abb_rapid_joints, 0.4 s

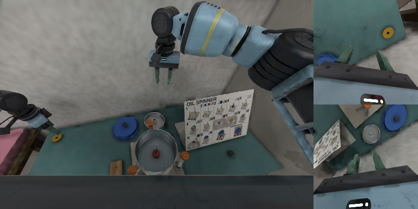R joints 120 10 -90 69 101 -97 68, 538 -29 363, 0 0 -100, 15 99 0, 38. L joints 120 82 -120 98 91 -71 -19, 410 521 164, 3 -3 -100, 56 83 -1, 69. Torso joints 477. Base. Camera 144 0 636, 67 0 -74, 0 -100 0
T_ROB_R: MoveAbsJ [119.6,9.5,-89.9,68.8,101.1,-96.7,68.4], vmax, fine, tool0;
T_ROB_R: g_MoveTo 38.3;
T_ROB_L: MoveAbsJ [120.3,81.5,-119.8,97.5,91.2,-71.0,-18.7], vmax, fine, tool0;
T_ROB_L: g_MoveTo 69.1;
Set_torso [476.6];
Set_base [0.0,0.0,0.0];

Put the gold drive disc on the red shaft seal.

T_ROB_R: MoveAbsJ [119.5,9.5,-89.9,68.7,101.1,-96.8,68.3], vmax, fine, tool0;
T_ROB_L: MoveAbsJ [109.9,74.9,-120.0,75.7,98.8,-63.1,-24.4], vmax, fine, tool0;
